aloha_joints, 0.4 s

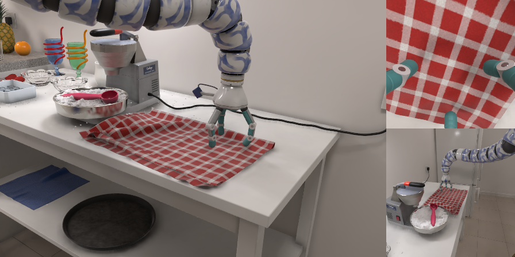R joints -13 8 29 14 52 -31 -2, 664 -480 34, -1 2 -100, 97 -25 -2, 89, tips 0 -53 147, 45 26 147, -45 26 147. Torso joints 824. Camera -137 -893 406, 78 51 -36, 56 -83 3
[-0.222, 0.137, 0.505, 0.240, 0.902, -0.545, -0.032, 0.63, 0.000, -0.053, 0.147, 0.045, 0.026, 0.147, -0.045, 0.026, 0.147, 0.824]

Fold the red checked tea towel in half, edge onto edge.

[-0.241, 0.141, 0.492, 0.220, 0.864, -0.522, -0.057, 0.63, 0.000, -0.053, 0.147, 0.046, 0.026, 0.147, -0.046, 0.026, 0.147, 0.824]
